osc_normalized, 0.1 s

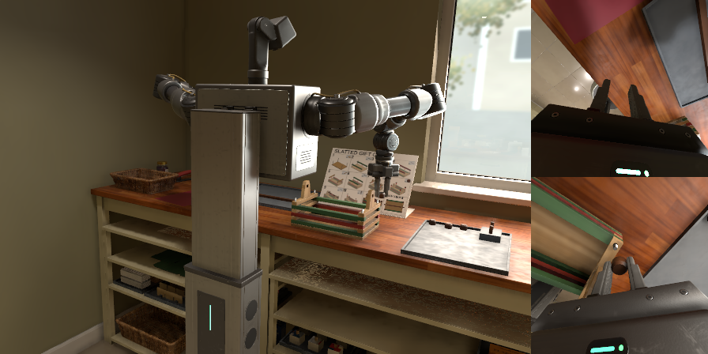R 551 -268 147, 0 0 -100, 71 -71 0, 26. L 435 458 212, 0 0 -100, 70 -71 0, 33. Base. Camera -1051 -722 515, 83 52 -19, 53 -85 3

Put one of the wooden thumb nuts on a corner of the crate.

[0.030, 0.029, -0.008, 0.000, 0.000, 0.000, 1.00, 0.000, 0.000, 0.000, 0.000, 0.000, 0.000, 0.40, 0.000, 0.000, 0.000]
